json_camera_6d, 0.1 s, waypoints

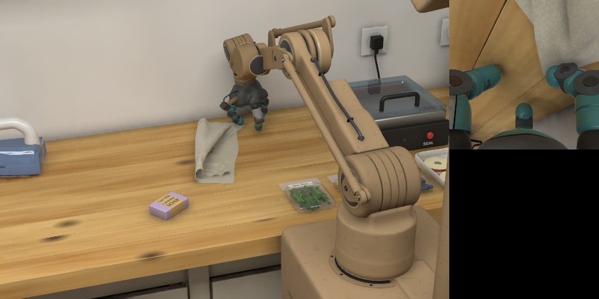R 80 -88 2130, 18 84 51, -34 -44 83, 55, tips 0 -38 119, 32 18 119, -33 19 119. Camera 885, -4 -90 -44
{"arm": {"position": [0.080, -0.088, 2.130], "rotation": [-0.924, 0.324, -0.203, -0.337, -0.436, 0.835], "gripper": 0.055, "thumb": [0.000, -0.038, 0.119], "index": [0.032, 0.018, 0.119], "middle": [-0.033, 0.019, 0.119]}}

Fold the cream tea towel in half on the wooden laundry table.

{"arm": {"position": [0.078, -0.089, 2.135], "rotation": [-0.924, 0.326, -0.202, -0.336, -0.437, 0.834], "gripper": 0.056, "thumb": [0.000, -0.038, 0.119], "index": [0.033, 0.019, 0.119], "middle": [-0.034, 0.020, 0.119]}}
